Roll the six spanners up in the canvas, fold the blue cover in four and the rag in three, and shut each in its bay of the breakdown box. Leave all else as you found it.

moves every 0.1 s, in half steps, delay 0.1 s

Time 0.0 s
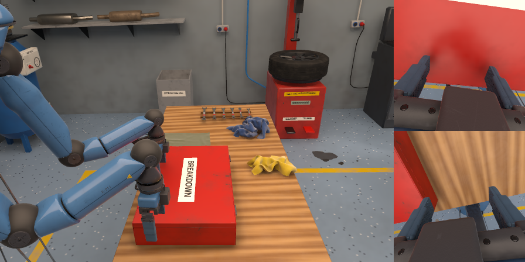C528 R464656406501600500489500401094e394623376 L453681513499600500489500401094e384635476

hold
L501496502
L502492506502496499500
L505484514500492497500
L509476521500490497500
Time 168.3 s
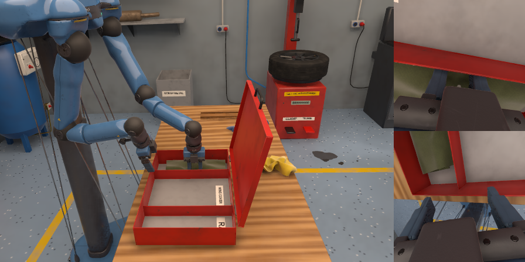C528 R444680527516591537498538407090e359637527 L489706538500600501400500502037e433626590

Re510540497 Le494542505
Re510542497 L498498501500500500504e494542505
Re512540496 Le495540504
R500500500e512538496 L500500500e498534501
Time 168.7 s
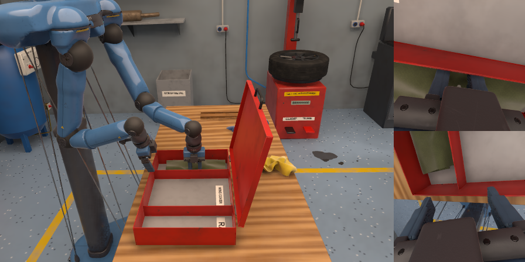C528 R444680527517591537498538407090e361647526 L489706538500600501400500502031e431637591

Re510532497 Le500528500
Re509524498 Le500522500
R500502500 L500502500
hold
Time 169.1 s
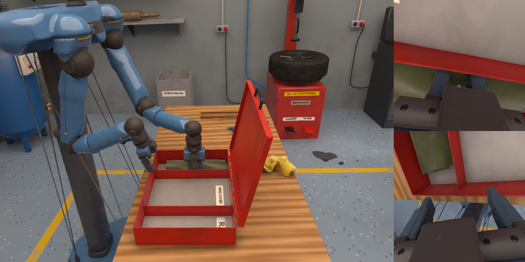C528 R444680527517591537498538407090e362652526 L489706538500600501400500502031e431642592

L500500500
hold
hold
L514492499
L532484498
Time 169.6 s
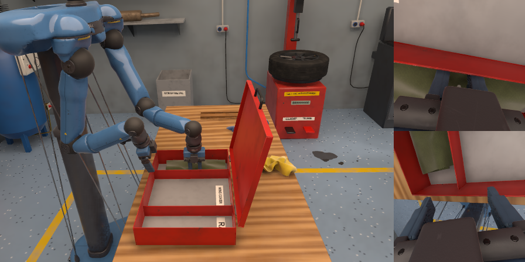C528 R444680527517591537498538407090e362652526 L490706538500600501400500502031e432641591

L544488498
L553494497
L555500495
L552504495
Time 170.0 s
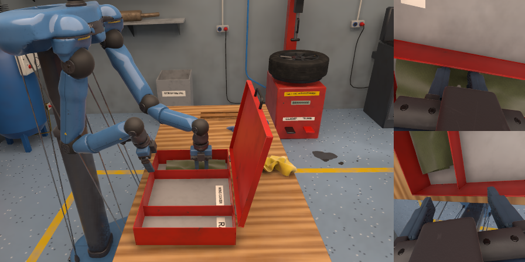C528 R444680527517591537498538407090e362652526 L499704537500600501400500502031e438636588

L539508498
L526508498
L512506499
hold
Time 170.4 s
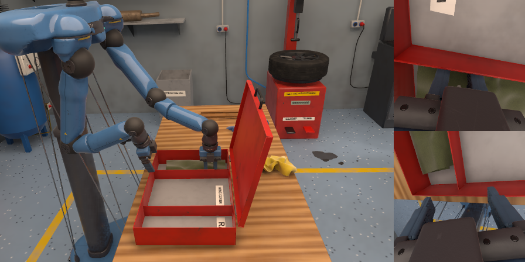C528 R444680527516591537498538407090e362652526 L508706537500600501400500503032e447627584

hold
hold
hold
L500500497
hold
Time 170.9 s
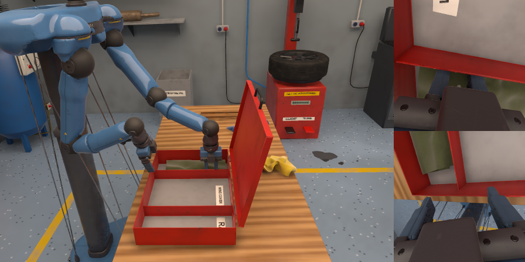C528 R444680527516591537498538407090e362652526 L508706537500600501400500502031e447627584

hold
L498508497
L498516497
R500500500 L498518497
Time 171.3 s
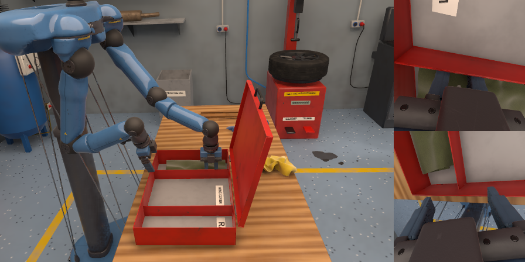C528 R444680527517591537498538407090e362652526 L508707537500600501400500503031e447626584

L499514496
hold
hold
hold
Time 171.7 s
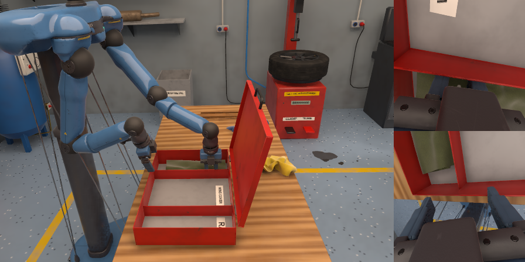C528 R444680527517591537498538407090e362652526 L508709537500600501400500503031e448625583

hold
hold
L499506496500500500494
hold
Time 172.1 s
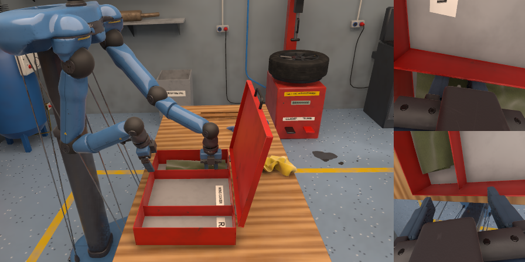C528 R444680527517591537498538407090e362652526 L508709537500600501400500503032e448625583

hold
hold
hold
hold
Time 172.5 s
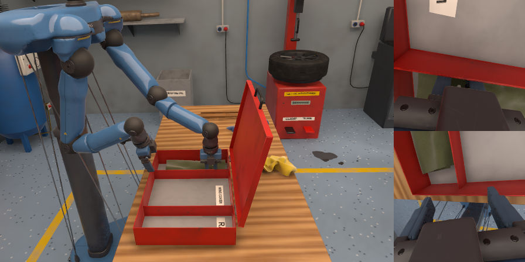C528 R444680527517591537498538407090e362652526 L508709537500600501400500503026e448625583

L499504496501498502493
hold
L499504496500498500493
hold
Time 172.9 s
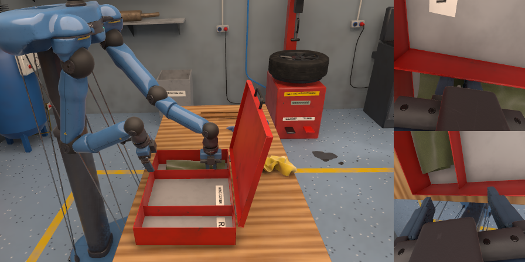C528 R444680527517591537498538407090e362652526 L508709537500600501400500503014e448625583

L499506496500498500495
hold
L499506496501500502497
hold
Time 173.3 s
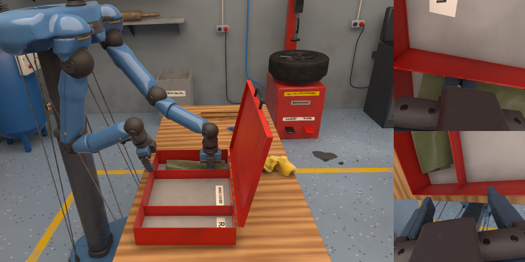C528 R444680527517591537498538407090e362652526 L508709537500600501400500503005e448626583

L499504496500498500497
hold
hold
hold
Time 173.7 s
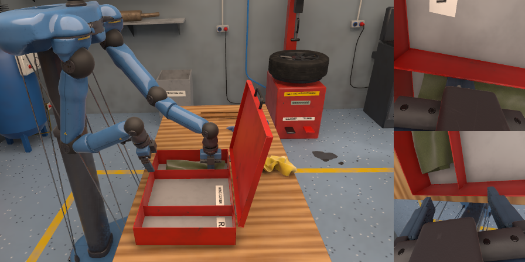C528 R444680527517591537498538407090e362652526 L508709537500600501400500503002e448626583

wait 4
L500496497498500501500
L500486497496500501500
L502474499493498501500
L500464503490498500500
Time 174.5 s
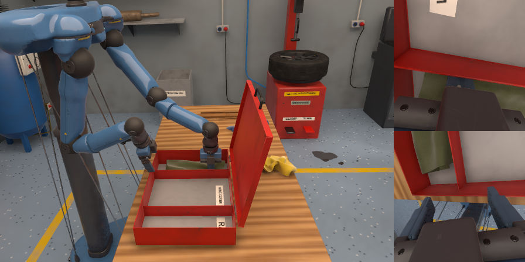C528 R444680527516591537498538407090e362653526 L508707537500600499400500503002e446629586

L499458508488500501500
L499460511486500501500
L501462514481500502500
L502464519478500502500
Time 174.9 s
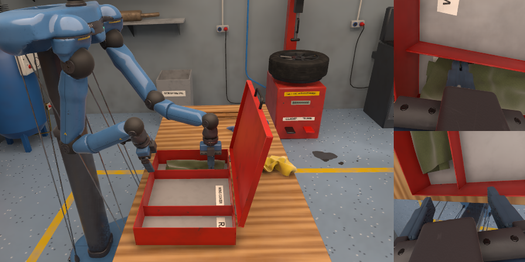C528 R444680527517591537498538407090e362652526 L508698538500599488400500502002e442635592

L503466523477500503500
L501468527476500501500
L501468530476500501500
L502470532476500501500
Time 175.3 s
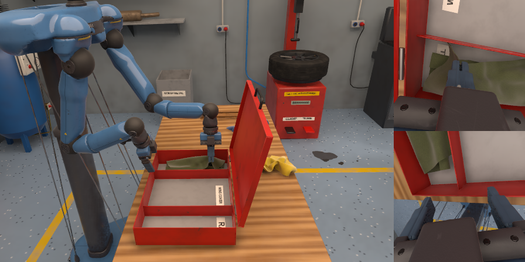C528 R444680527516591537498538407090e362652526 L508691544499596470400500502002e439641601

L503472533474500502500
L503476536473500501500
L502478539473500501500
L501482540471500502500
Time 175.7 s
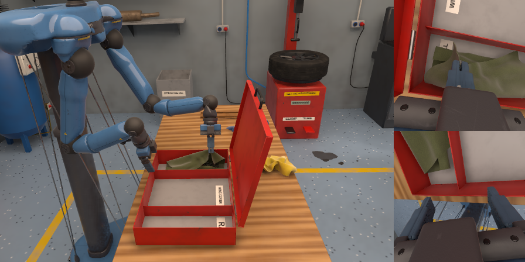C528 R444680527516591537498538407090e362652526 L509685550498589454400500503002e437644608

L501486540471500502500
L500492543470500501500
L502498544470500501500
L500504543471500502500
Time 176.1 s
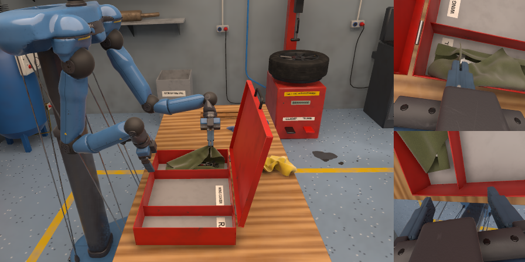C528 R444680527516591537498538407090e362652526 L509682559498576435400499503002e433648616

L500510536478500502500
L501516527486500501500
L500514520493500501500
L501512514497500500500
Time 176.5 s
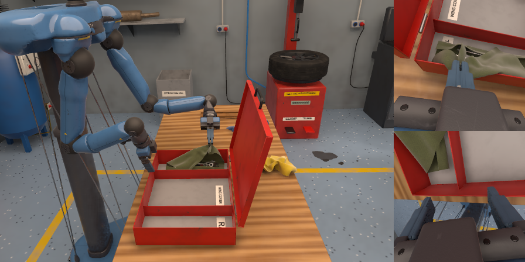C528 R444680527517591537498538407090e362652526 L509684567497564423400499503002e431649622

L502508509
L501502504500500500500
hold
hold
